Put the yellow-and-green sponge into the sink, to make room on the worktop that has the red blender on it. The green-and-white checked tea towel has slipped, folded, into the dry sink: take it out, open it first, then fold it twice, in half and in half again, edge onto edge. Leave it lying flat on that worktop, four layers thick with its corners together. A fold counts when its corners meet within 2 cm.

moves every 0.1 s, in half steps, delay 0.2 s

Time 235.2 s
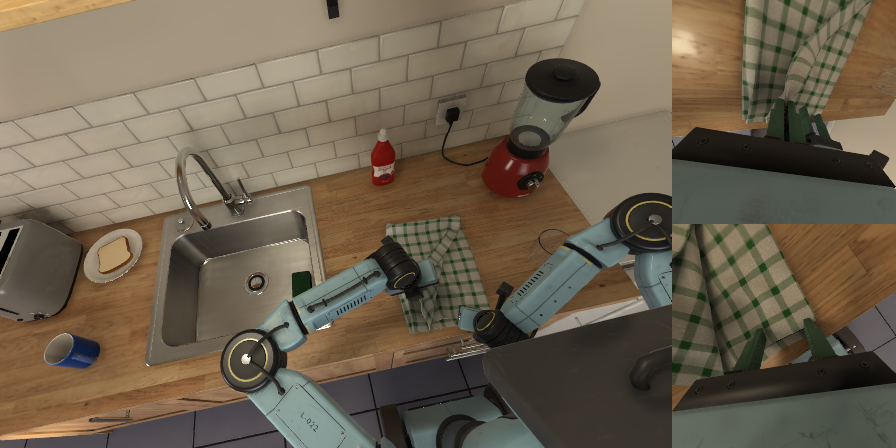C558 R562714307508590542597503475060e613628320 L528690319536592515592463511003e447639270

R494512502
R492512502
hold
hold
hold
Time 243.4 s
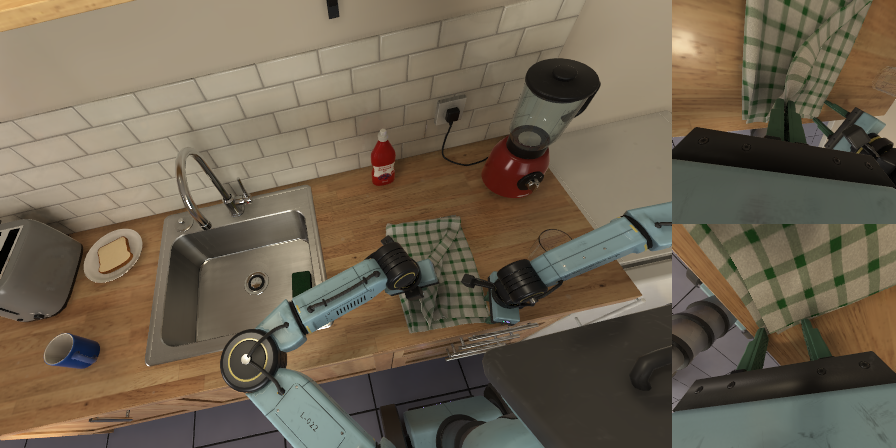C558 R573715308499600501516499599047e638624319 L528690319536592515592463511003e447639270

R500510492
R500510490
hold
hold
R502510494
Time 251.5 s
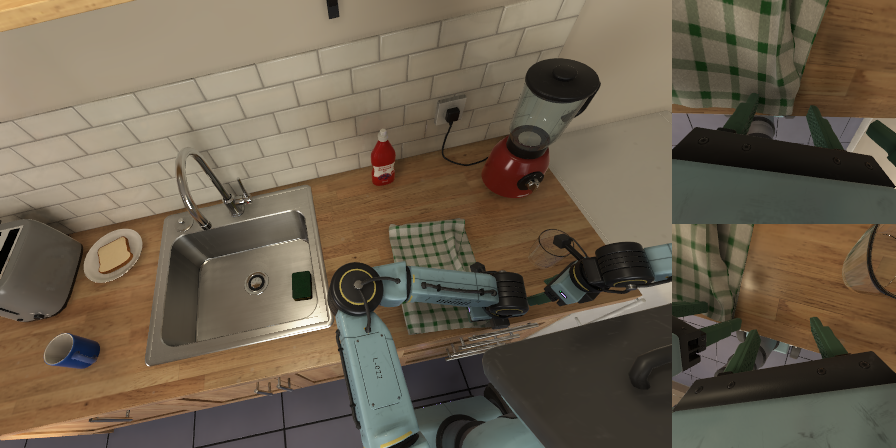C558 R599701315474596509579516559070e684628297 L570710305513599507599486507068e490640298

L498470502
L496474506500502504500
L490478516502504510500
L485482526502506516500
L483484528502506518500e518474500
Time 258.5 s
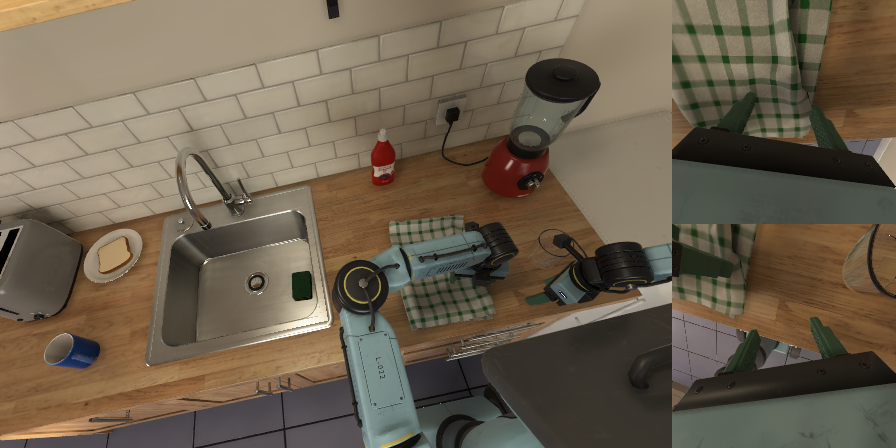C558 R599701315474596509579516559070e684628297 L563703327502600504599498490077e492638298

L508474484512486502500
L506480488510488502500
L504490492
L502496498
hold
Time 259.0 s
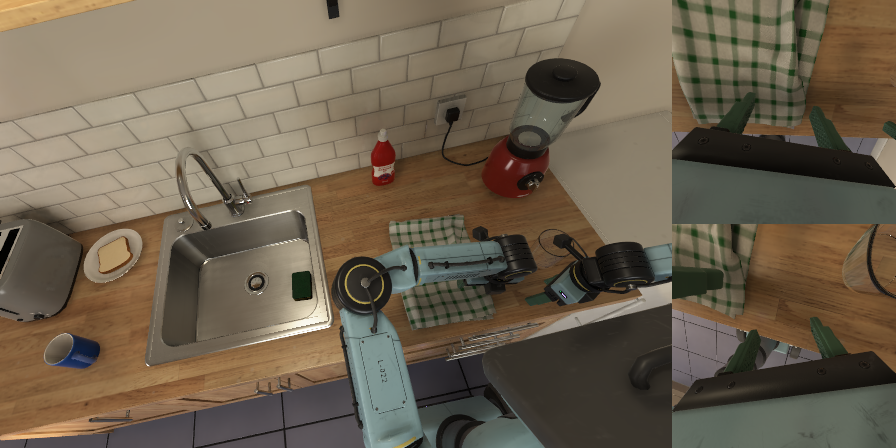C558 R599700315474596509579516559070e684629297 L565697322500599514600500502077e493630297

hold
L498504518496498500473
L497510538492494498500
L497514556488490496500
L495516566486490496500
L495518564486490496500
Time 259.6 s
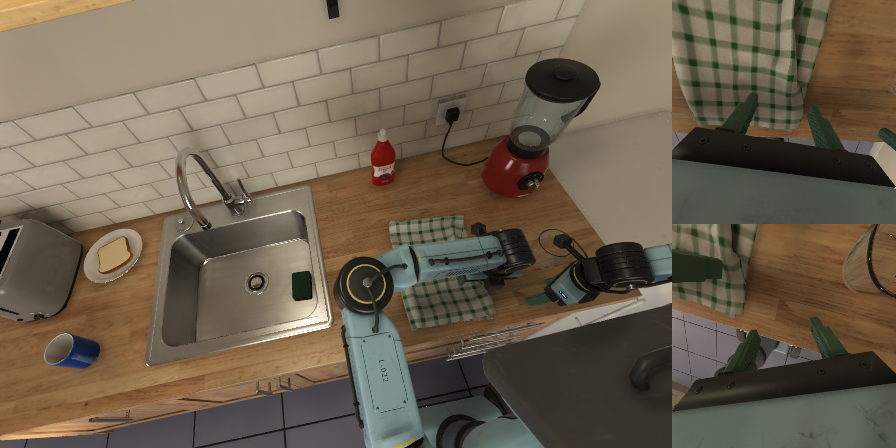C558 R599700315474596509579516559070e684629297 L564698326500599511600499504063e494632298

L497520556488492496500
L497526544494494498500
L495532534
L490532522
L482526512e494506500
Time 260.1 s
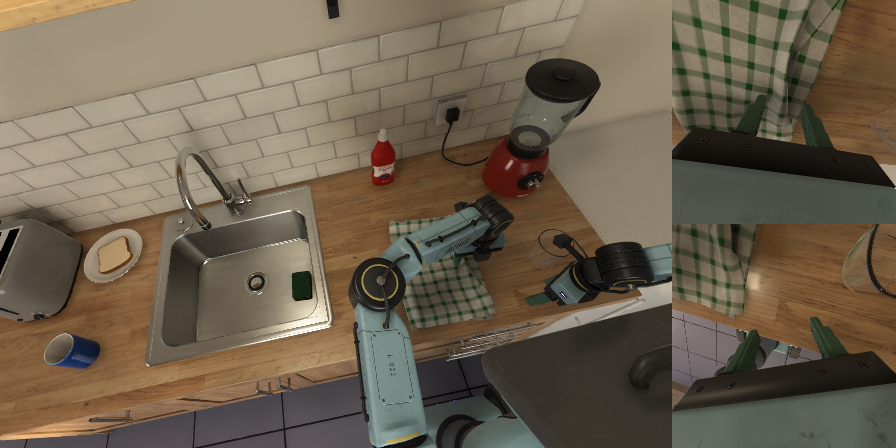C558 R599701315474596509579515559070e684628297 L563703342503600500599497512050e500640300

L474516503
L468504499
L466500497
L466500497
L468500495
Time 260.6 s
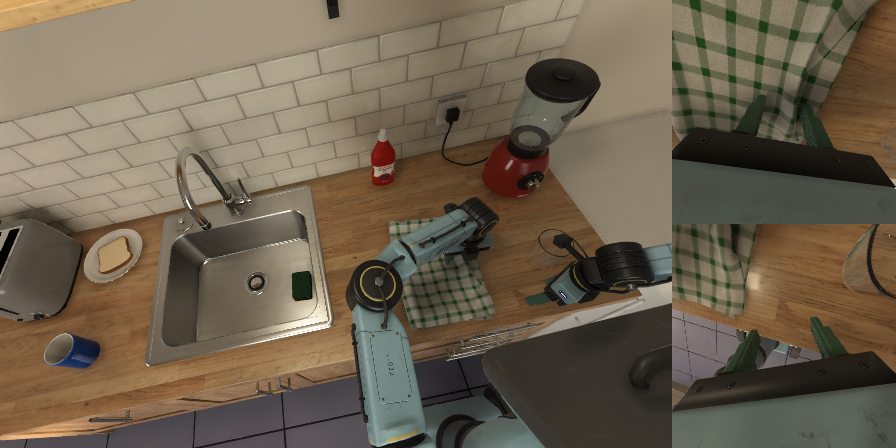C558 R599701315474596509579516559070e684629297 L559709345502600501599497513050e498643300

L470500495
L480500498
hold
hold
hold
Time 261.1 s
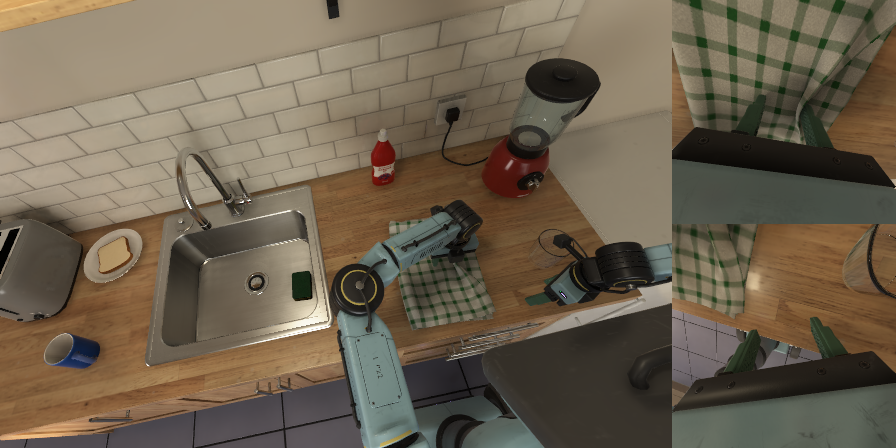C558 R599700315474596509579516559070e684629297 L550709344503600501599497513050e490642298

L500506500500500496474
L502510500500500492500
L500512500502500490500
L498512500502500490500
L494512500502500490500
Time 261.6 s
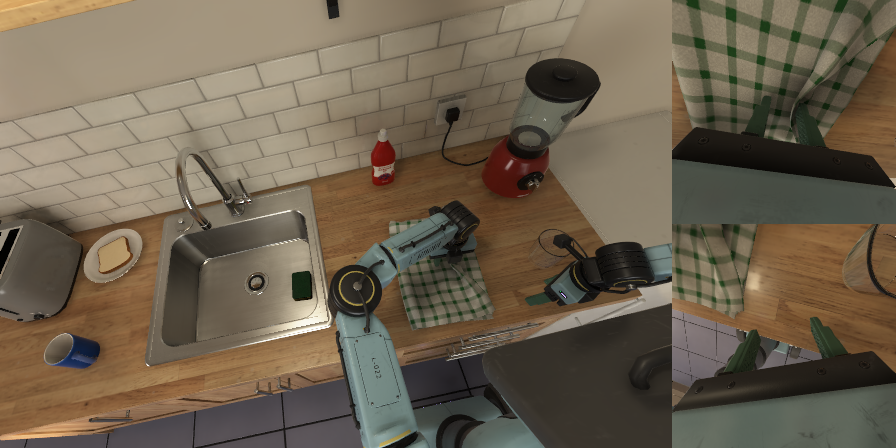C558 R599701315474596509579516559070e684629297 L550710344505600501599495513029e489644298

L496512498500500492500
L498512498
L500510500
hold
hold
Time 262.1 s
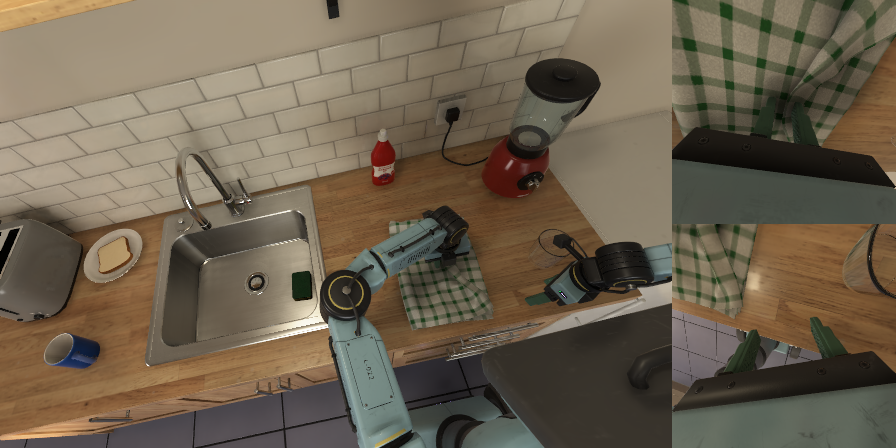C558 R599701315474596509579516559070e684629297 L549712344513599502598487513024e485647297

hold
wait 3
L510508500498500506520
L516508502498500512500
L512510502498500510500
hold
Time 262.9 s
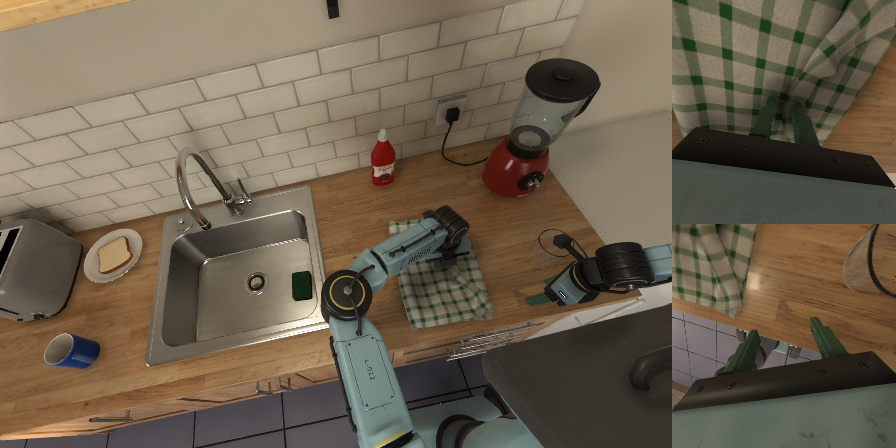C558 R599700315474596509579515559070e684629297 L550713344511599502599489513032e486646297

hold
hold
hold
hold
L512508502500500502522
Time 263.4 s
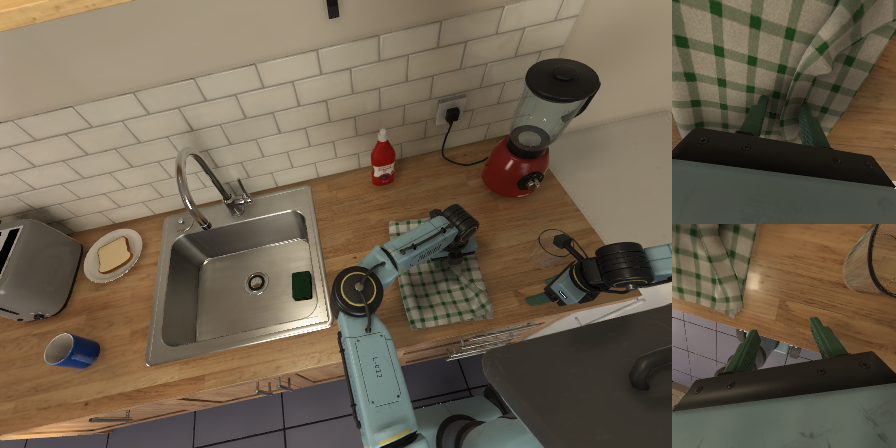C558 R599700315474596509579516560070e684629297 L551713344506600501599494513044e490646298

L522508502500500506500
L518508502
hold
hold
hold
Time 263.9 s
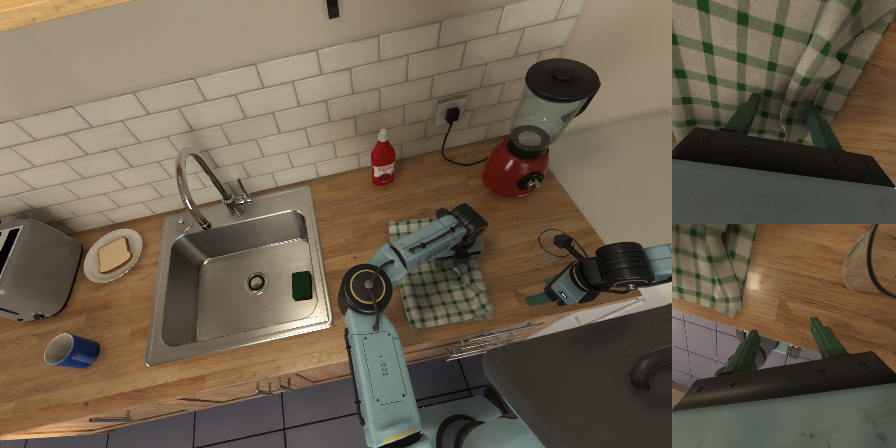C558 R599701315474596509579516559070e684629297 L554713345503600501599497513066e494646299

hold
L508506500498500500517
L514506502
L514508502500502500500
hold
